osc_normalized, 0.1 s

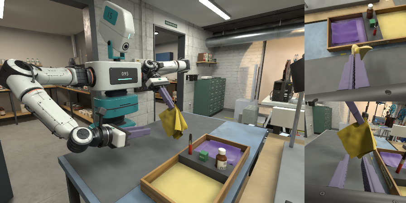R 460 -137 119, 4 98 -17, 100 -4 1, 30. L 470 43 192, 66 -1 -76, -1 -100 0, 2. Base. Camera 892 -532 364, -68 70 -20, 72 70 -1

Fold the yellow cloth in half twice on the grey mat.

[0.032, 0.036, 0.003, -0.013, -0.049, -0.013, 0.36, 0.000, 0.000, 0.000, 0.000, 0.000, 0.000, 0.95, 0.000, 0.000, 0.000]
